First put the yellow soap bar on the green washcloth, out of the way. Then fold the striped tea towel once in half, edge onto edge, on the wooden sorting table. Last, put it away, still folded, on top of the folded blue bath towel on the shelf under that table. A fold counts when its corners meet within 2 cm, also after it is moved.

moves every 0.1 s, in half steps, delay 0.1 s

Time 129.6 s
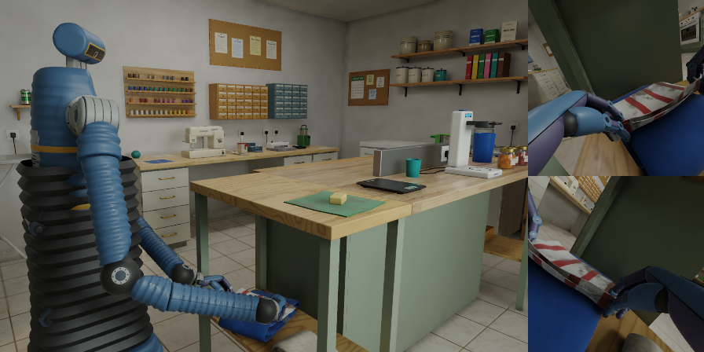C510 R510701582501587549544455578001t515536644i524551643m506553644r489544638e391623510 L461701613555583491441530425002t516465643i524448643m506448643r489452639e332623678

hold
R496504499
hold
L496508497
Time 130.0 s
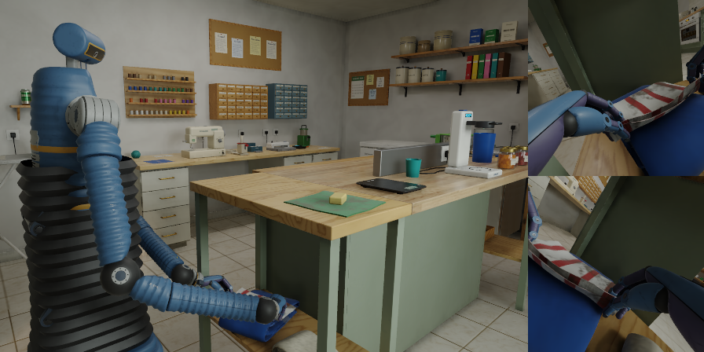C510 R510701582501587549544455578001t515536643i525551643m506554644r489544638e392623510 L461701613555583491441530425002t516465643i524448643m506448643r489452639e332623678

hold
R494498499t502522497i496488494m500489495r500501500 L494502497t501477497i497513494m500510496r500504497
R492492497t501509499i497493497m500493497r500504500 L493496495t500490499i498507497m500506497r500501498
R493486495t500495500i499501499m500499498r500509500 L495490493t499504501i499499499m500499499r500494498
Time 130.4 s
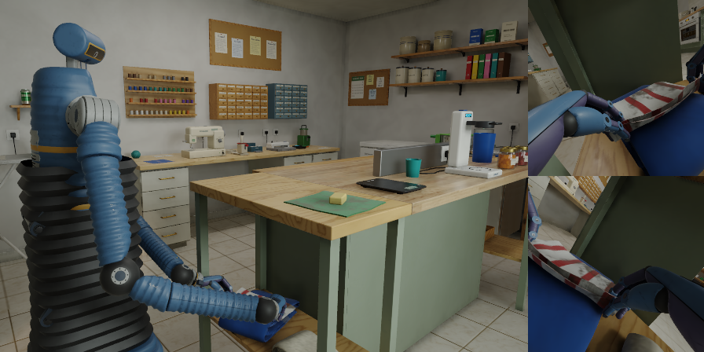C510 R509701582501587549545456578002t514536644i524552643m506553643r489545638e391623510 L461701613555583491441530425002t516465644i524448643m506448643r489452639e332624678

R495482495t500497500i500499499m499497498r500505500 L495486495t499503500i499502499m500501499r500497499
R497484495t501493500i500502499m500500498r500506500 L494486497t499506500i499499499m500497499r500494499
R496488497t501496501i500500499m500499500r500501500 L494490497i500499500m500498500r500498500
R496492497t500493501i500504500m500504500r500504500 L497494495t500506500i500495500m500495500r500495500
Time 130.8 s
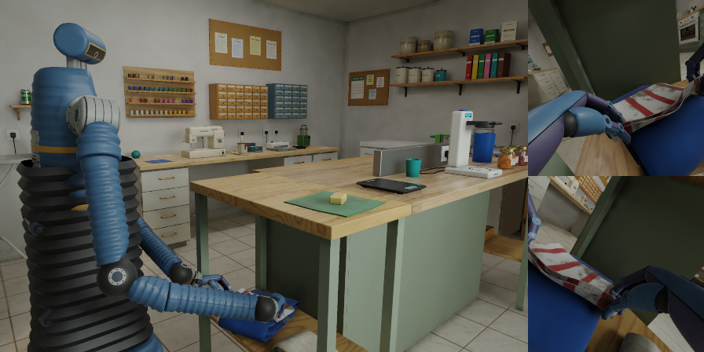C510 R509699580501587549545456578006t515532644i523553642m506552641r489553638e390623507 L460699611554583490441530425006t515469644i523447642m506447642r489446637e331624678

R497494495t500498500i500501500m500502500r500501500 L497496495t500502500i500499500m500499500r500499500
R495492493t500496500i500504501m500505500r500505500 L495494495t500505500i500496500m500496500r500497500
R495492495t500498500r500503500 L494494497t500502500i500499500m500499500r500499500
R495494495t500495500i500506500m500506500r500506500 L494494497t500505500i500495500m500496500r500496500
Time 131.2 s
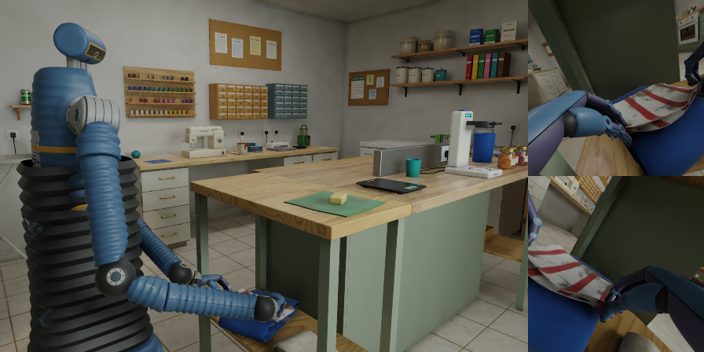C510 R508698579501587549545456578015t515527644i523556642m506556642r489557638e389623506 L459699610554583490441530425014t515473644i523444642m506443642r489443637e330624678

R495494495t500499500i500502500m500501500r500501500 L495496495t500502500i500499500m500499500r500499500
R495494495t500496500i500504500m500503500r500504500 L495496495t500505500i500496500m500496500r500496500
R497494495t500494500i500506500m500506500r500506500 L495494495t500507500i500494500m500494500r500494500
R497494495t500490500i500509500m500509500r500510500 Lt500510500i500491500m500491500r500490500
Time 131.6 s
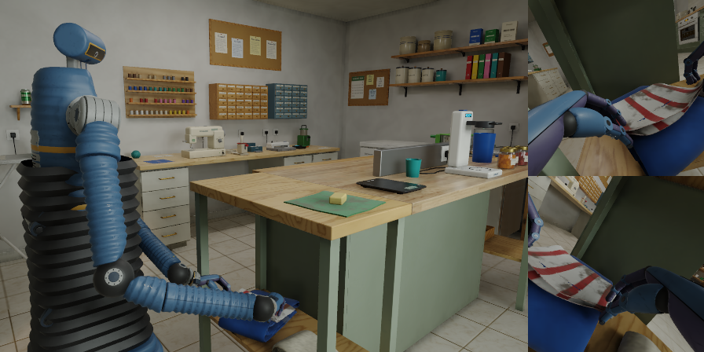C510 R507698579501587549545456578021t515524644i523560642m506559642r489560638e388622505 L459699609554583490441530425019t515475644i523441642m506441642r489441637e330624677

R498494498m500507500 Lt500509500i500492500m500492500
hold
Lt500502500
hold
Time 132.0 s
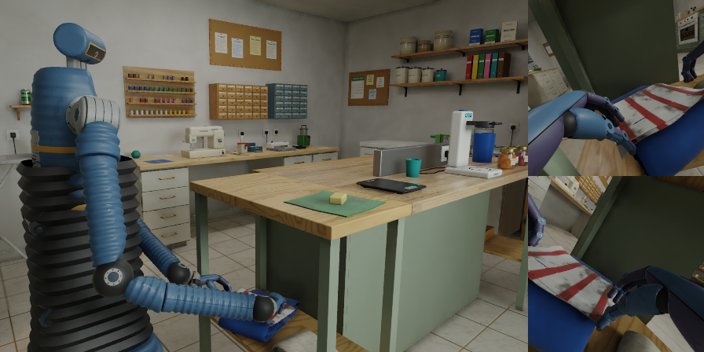C510 R507697578501587549545456578040t515514644i523569642m506568642r489570638e388622505 L458698609554583490441530425040t515486644i523431642m506431642r489431637e330625677

hold
hold
hold
R495494493 L495496491500506502500
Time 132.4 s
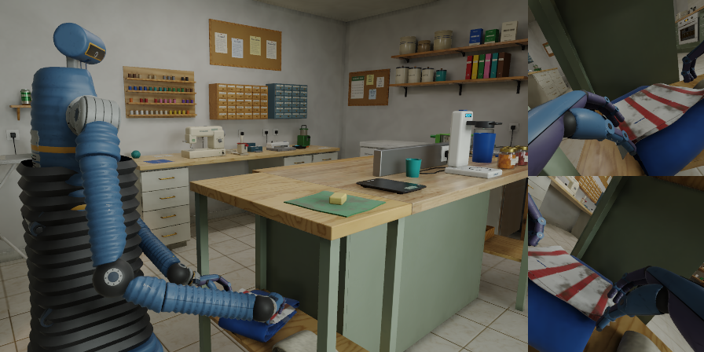C510 R507697578501587549545456578040t515514644i523569642m506569642r489570638e388622505 L458698609554583490441530425040t515486644i523431642m506431642r489431637e330625677

R488490486 L491490482497514506500
R482478474e485490471 L488478474496522511500e511490530
R475464467 L488464467496528513500e515484539
R471456458 L483456460495530515500e517482542
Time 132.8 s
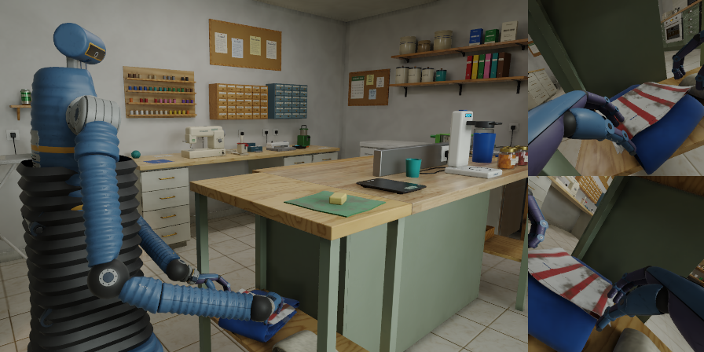C510 R505695574501587548544456578040t515514644i523569642m506569642r489570638e386621502 L456696604548586483431525432040t515486644i523431642m506431642r489431637e330624681

R468452454500500502500 L477454459495532515500e517482540
R465458447 L472456454495532515500e520482536
R463464445 L468460452495532515500e523480531
R461470444500500500500 L462464449495530517500e528478525
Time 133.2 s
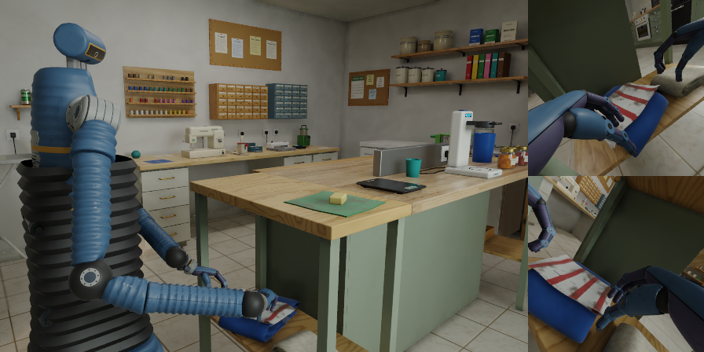C510 R498686564500588548545457578040t515514644i523569642m506569642r489570638e378617491 L450687594533590471415514449041t515486644i523431642m506431642r489431637e333620690

R463472445 L462466449495530517500e531476522
R468478454 L469472456496524513500e528480515
R475482467 L479478470496518509500
R487488483 L487486483497510506500
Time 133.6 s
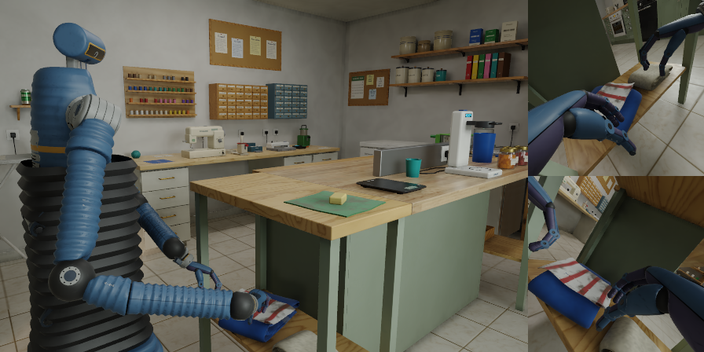C510 R491682553501588548545457578040t515514644i523569642m506569642r489570638e370613483 L443682584517592463406503466041t515486644i523431642m506431642r489431637e339616694

hold
hold
hold
hold
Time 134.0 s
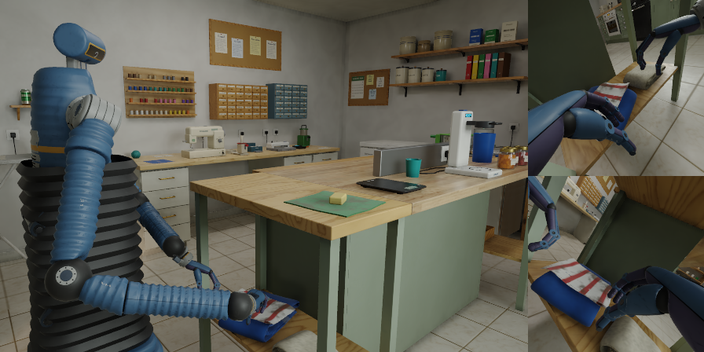C510 R490681552501588548545457578040t515514644i523569642m506569642r489570638e368612482 L442681583514591462405501469041t515486644i523431642m506431642r489431637e340615695

R498496500
hold
R498496500498500500500
hold
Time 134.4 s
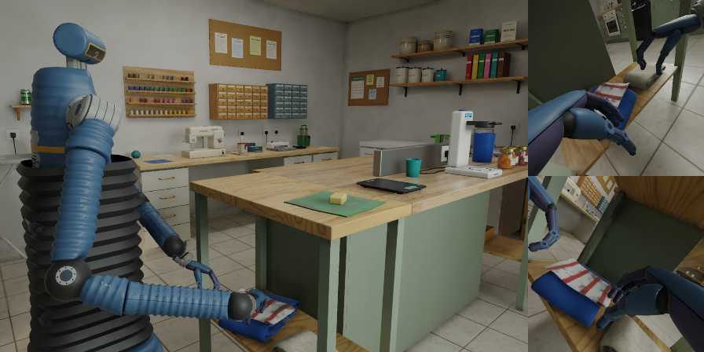C510 R490681552500588548545457578040t515514644i523569642m506569642r489570638e368612482 L442681583514591462405501469041t515486644i523431642m506431642r489431637e340615695

hold
hold
hold
hold
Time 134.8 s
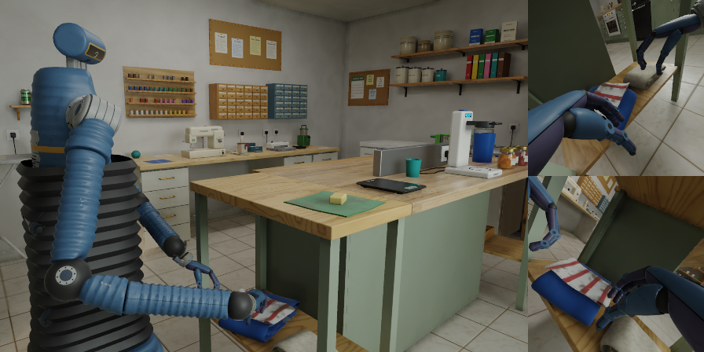C510 R490681552501588547545457579040t515514644i523569642m506569642r489570638e368612481 L442681583514591462405501469041t515486644i523431642m506431642r489431637e340615695

hold
hold
hold
hold
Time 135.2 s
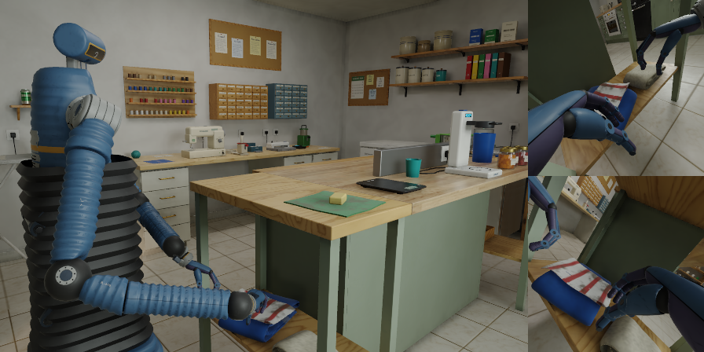C510 R490681552500588547545457579040t515514644i523569642m506569642r489570638e368612481 L442681583514591462405501469041t515486644i523431642m506431642r489431637e340615695

done
